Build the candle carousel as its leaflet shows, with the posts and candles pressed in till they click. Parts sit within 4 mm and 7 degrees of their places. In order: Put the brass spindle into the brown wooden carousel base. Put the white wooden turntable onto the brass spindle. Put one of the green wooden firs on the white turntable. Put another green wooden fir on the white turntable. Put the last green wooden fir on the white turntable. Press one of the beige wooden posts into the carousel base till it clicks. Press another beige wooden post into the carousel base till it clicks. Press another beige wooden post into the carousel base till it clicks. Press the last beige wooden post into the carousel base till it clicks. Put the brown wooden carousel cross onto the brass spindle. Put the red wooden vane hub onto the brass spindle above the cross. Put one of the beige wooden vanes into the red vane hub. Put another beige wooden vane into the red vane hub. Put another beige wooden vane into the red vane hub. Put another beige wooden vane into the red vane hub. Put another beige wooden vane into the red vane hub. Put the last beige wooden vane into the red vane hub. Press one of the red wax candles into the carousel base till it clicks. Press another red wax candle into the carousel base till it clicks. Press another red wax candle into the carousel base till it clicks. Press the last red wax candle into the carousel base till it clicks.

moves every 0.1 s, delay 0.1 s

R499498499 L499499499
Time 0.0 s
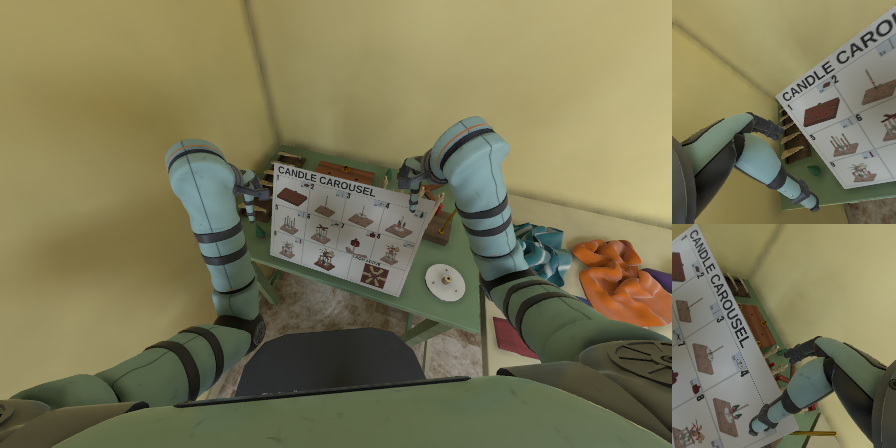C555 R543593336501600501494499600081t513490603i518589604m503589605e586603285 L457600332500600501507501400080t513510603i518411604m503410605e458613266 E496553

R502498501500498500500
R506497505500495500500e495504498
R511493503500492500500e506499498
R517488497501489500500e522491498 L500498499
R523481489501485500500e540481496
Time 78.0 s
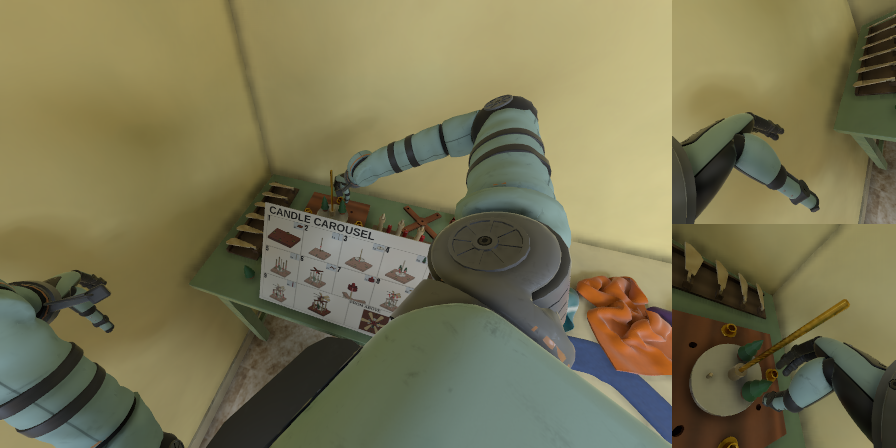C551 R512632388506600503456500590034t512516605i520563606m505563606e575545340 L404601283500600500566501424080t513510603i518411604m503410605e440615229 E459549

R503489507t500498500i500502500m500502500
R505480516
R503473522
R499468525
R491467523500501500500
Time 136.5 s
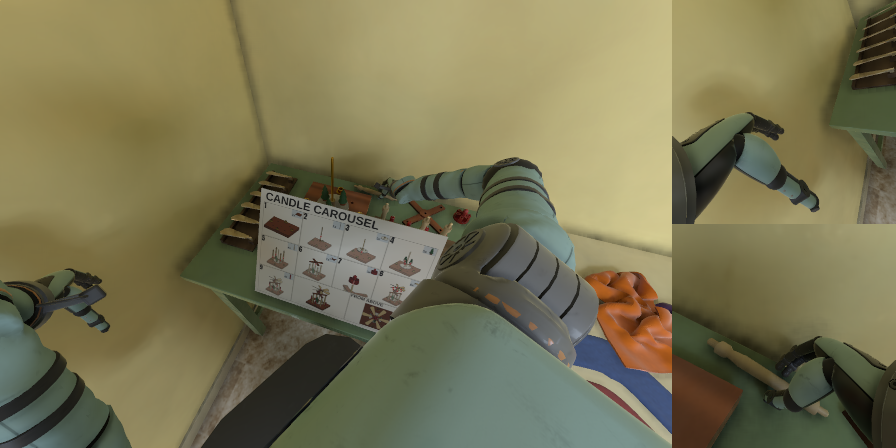C552 R554653409468591524540489591029t513519605i520560605m506560606e589567328 L406601281500600500565501424080t513510603i518411604m503410605e432615222 E459549

R500500501501501500500
hold
R500500499
hold
Rt500506500i500495500m500494500
hold
Rt499506500i500494500m500494500
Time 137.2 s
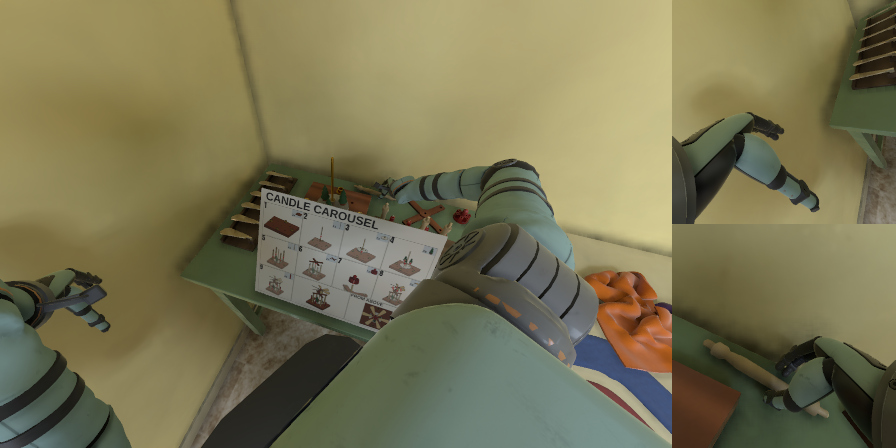C552 R555653410468591525541489591028t513518605i520559605m506559606e589568329 L406601281500600500565501424080t513510603i518411604m503410605e432615223 E459549

Rt499505500i500494500m500494500
Rt499505500i500494500m500494500
Rt499506500i500494500m500494500
Rt499506500i500494500m500494500
Rt499502499i500498499m500498499
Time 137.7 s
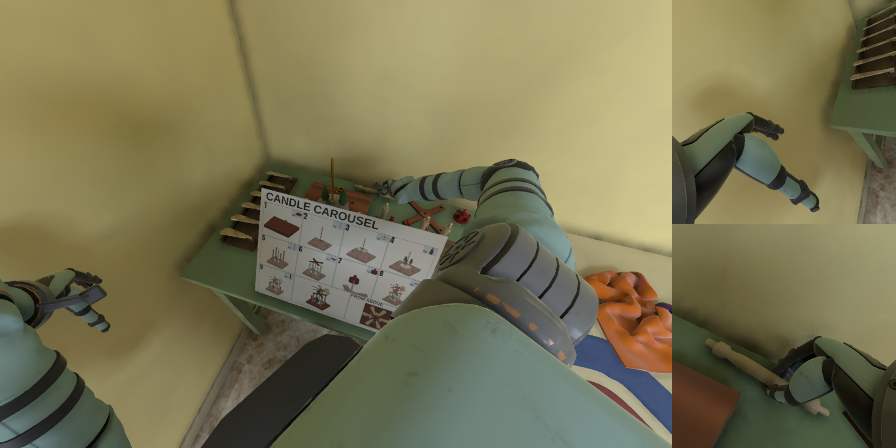C552 R555653410468591526541489590012t513526605i520550606m506550606e589568329 L406601281500600500565501424080t513510603i518411604m503410605e432615223 E459549

Rt500506498i499497499m499497498
Rt500508497i499497498
hold
hold
hold
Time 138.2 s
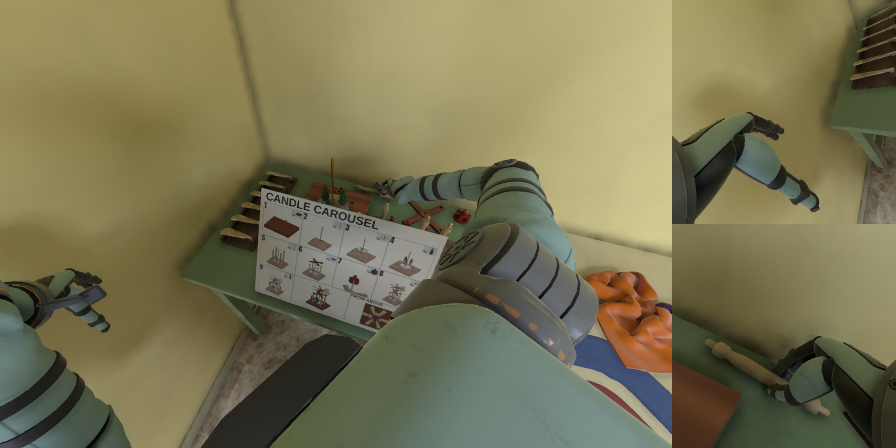C552 R555653410468591526541489590010t513527605i520550605m505549605e589568329 L406601281500600500565501424080t513510603i518411604m503410605e432615222 E459549

hold
R500498498
R500497498t501506499
R500495499t501505499
R500493499
R500492498
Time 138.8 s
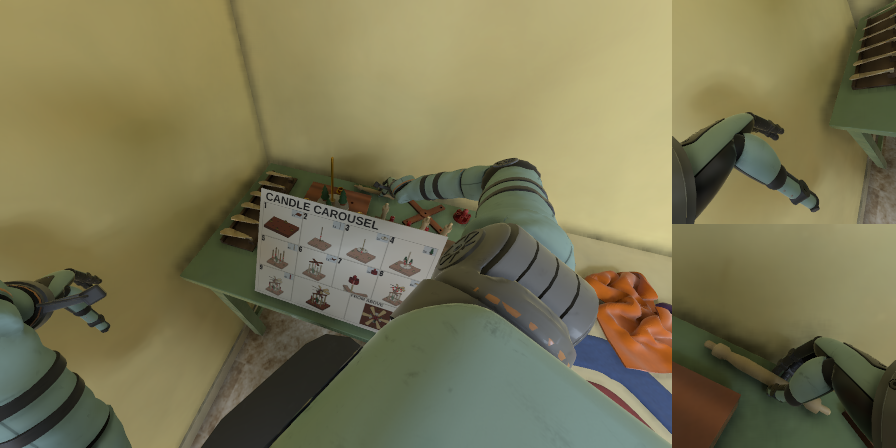C552 R554652410468591526541489590010t513526605i520549605m505549605e589568328 L406601281500600500565501424080t513510603i518411604m503410605e432615222 E459549

R500491499
R500491499
R500491499
hold
hold
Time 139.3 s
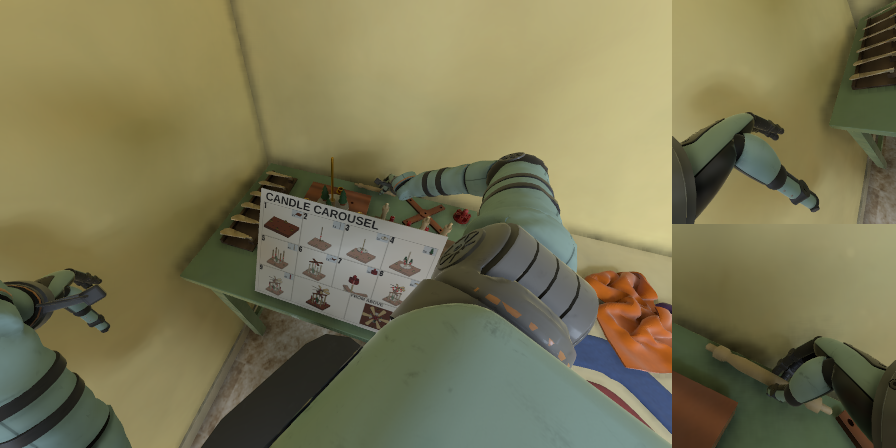C552 R555649410468591526541489590010t513526605i520549605m505549605e590565329 L406601281500600500565501424080t513510603i518411604m503410605e432615222 E459549

hold
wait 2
R499490494
R497481490499500499500
R496471488497498495500
R496464487496496491500
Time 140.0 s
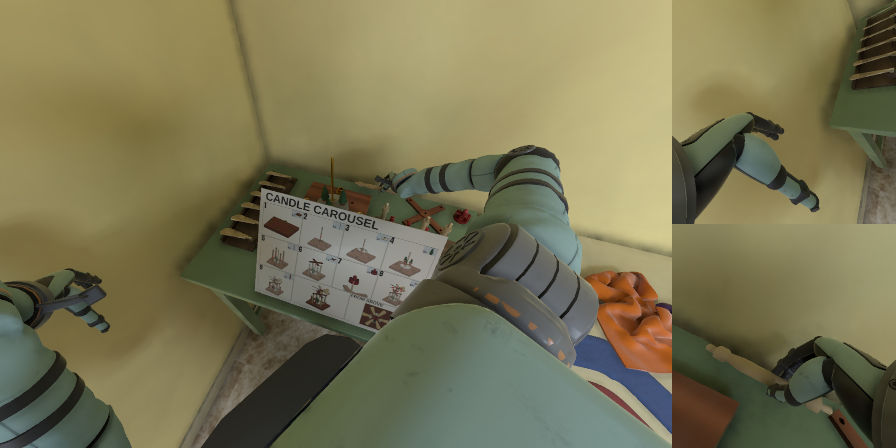C552 R554643407470592524541489591010t513526605i520549605m505549605e592561328 L406601281500600500565501424080t513510603i518411604m503410605e432615222 E459549

R498462487495494487500
R500464489494492485500
R501468491494491485500
R501472494494490484500
R501476496495490484500
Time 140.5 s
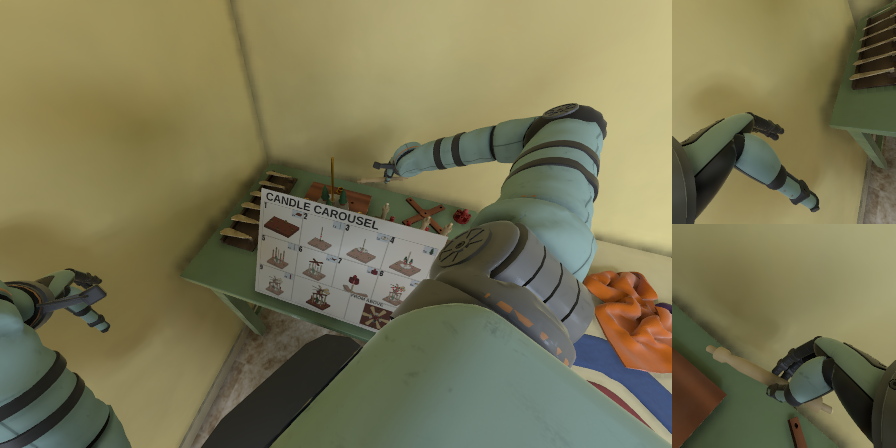C552 R554626402492599513525489596010t513526605i520549605m505549605e593543328 L406601281500600500565501424080t513510603i518411604m503410605e432615222 E459549

R500479496497489485500
R501482497498488486500
R501484497498487486500
R501486498499487486500
R500488498499487487500
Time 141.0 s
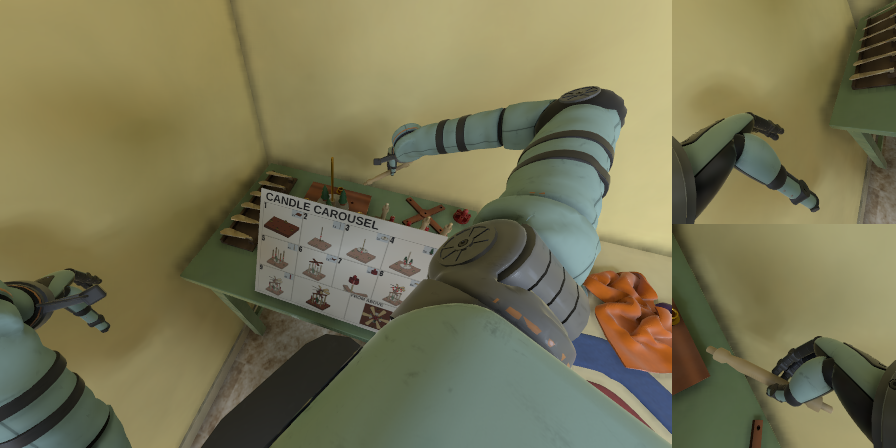C552 R555616401518598509500491600010t513526605i520549605m505549605e593537327 L406601281500600500565501424080t513510603i518411604m503410605e432615222 E459549

R499490498500486488500
R499492497501486488500
R498493497502486489500
R498493497503485490500
R498494496503484490500
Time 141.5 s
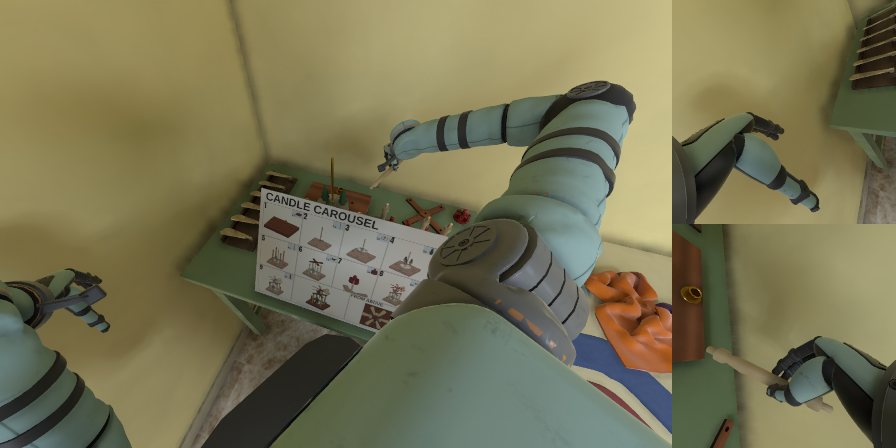C552 R555612400535592517474492596010t513526605i520549605m505549605e593535326 L406601281500600500565501424080t513510603i518411604m503410605e432615222 E459549

R497495496503484490500
R496496496504485491500
R497497496504484492500
R496497496505484492500
R496497496505484493500
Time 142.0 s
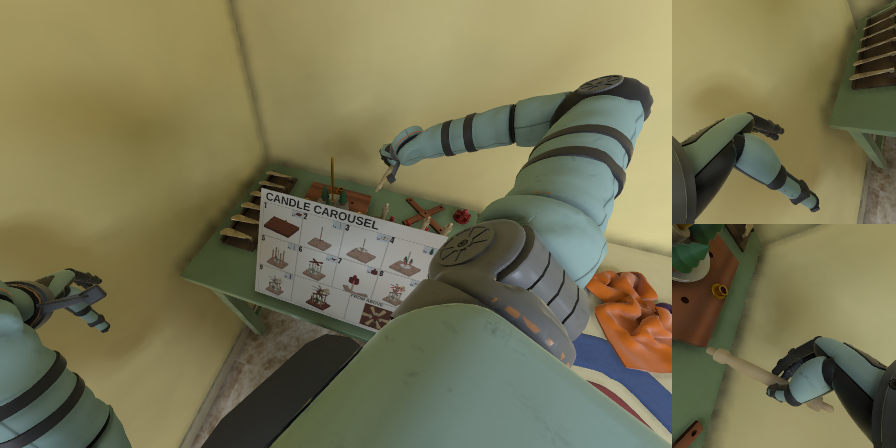C552 R554610400543582537442494581010t513526605i520549605m505549605e595533324 L406601281500600500565501424080t513510603i518411604m503410605e432615222 E459549

R495497496505483494500
R495498496506483494500
R494499495506483494500
R494499495506483495500
R495500495506483496500
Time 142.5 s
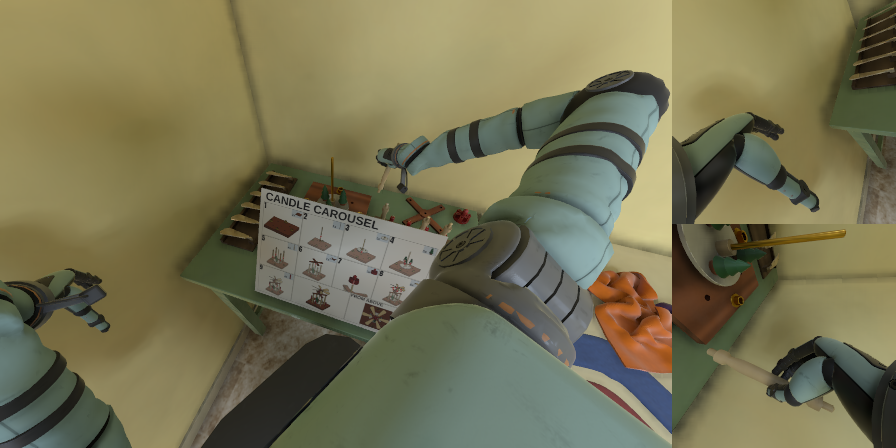C552 R550610399537572559419495558010t513526605i520549605m505549605e596531322 L406601281500600500565501424080t513510603i518411604m503410605e432615222 E459549

R495500495506483496500
R493500496506483497500
R492500496506483498500
R492501495506482498500
R492501494507482498500
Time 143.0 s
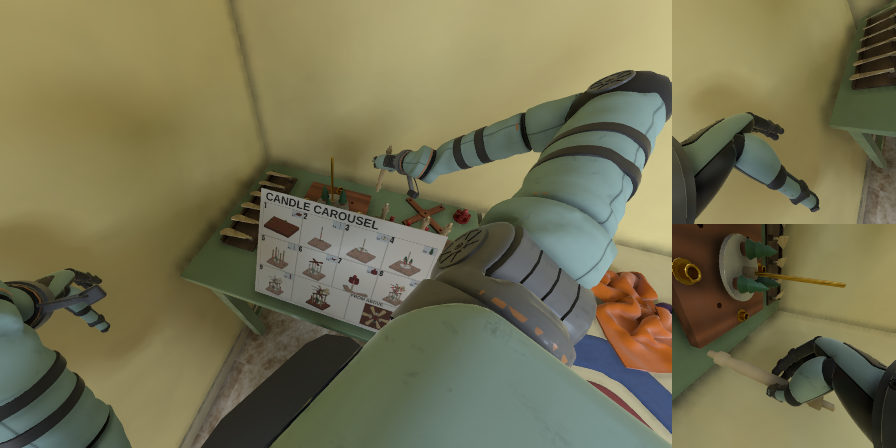C552 R547611397522563575405495532010t513526605i520549605m505549605e597530321 L406601281500600500565501424080t513510603i518411604m503410605e432615222 E459549

R491501494507482498500t499506498m500498499
R490502495506482499500
R489502495506482499500
R488503494506482500500
R487503494506481500500
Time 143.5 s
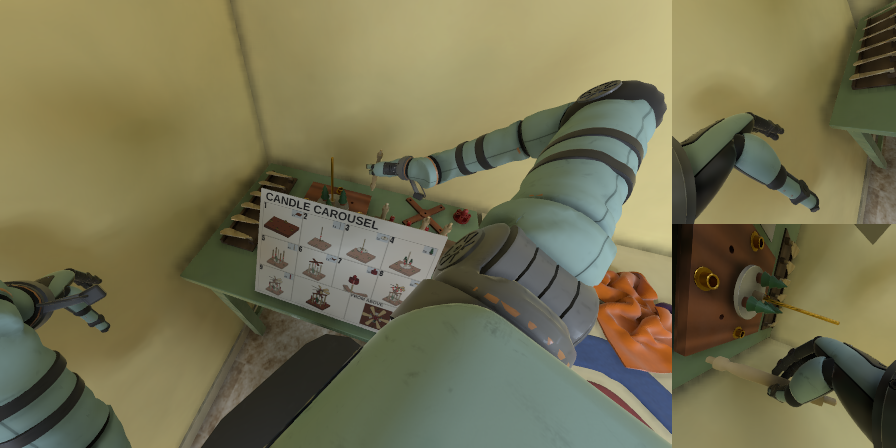C552 R540613395493552585400496494010t512527604i520549605m505550605e597533322 L406601281500600500565501424080t513510603i518411604m503410605e432615222 E459549

R487503494505482500500
R487504494504484501500
R486504494504486501500e495511507
R484504494503490501500
R481504494502494500500
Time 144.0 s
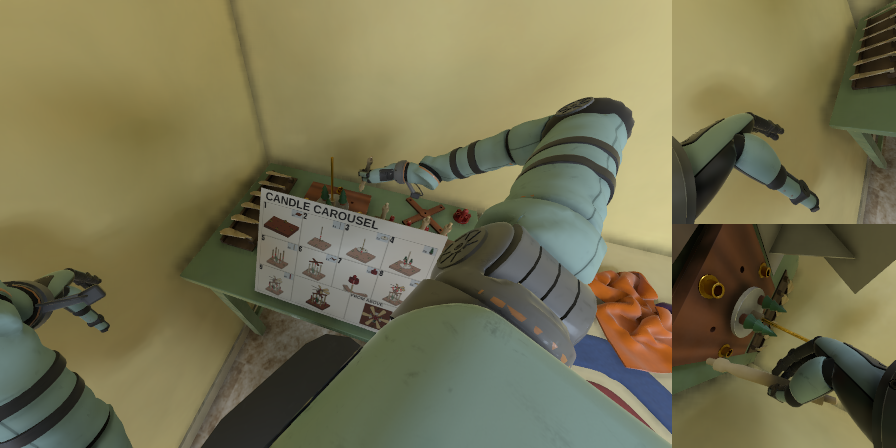C552 R532615393467545583407497464010t512527604i520549605m505550605e596539324 L406601281500600500565501424080t513510603i518411604m503410605e432615223 E459549

R482504494501497500500
R484504494t501505499i499498500
R491502496
hold
hold
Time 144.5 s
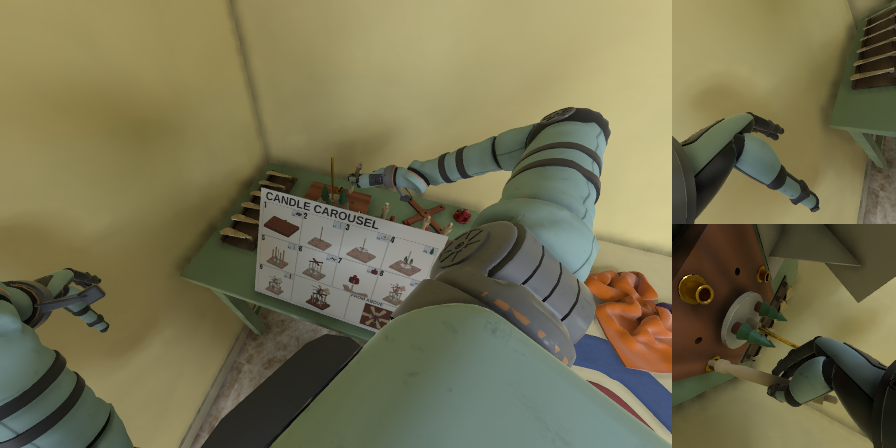C552 R524618391464544582408497461010t513527604i520549606m505550605e594544327 L406601281500600500565501424080t513510603i518411604m503410605e433615223 E459549

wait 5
R500498498
hold
hold
R499492501499503499500
R499486505497507499500
R498484508496511499500t500504499
R499484510495514499500
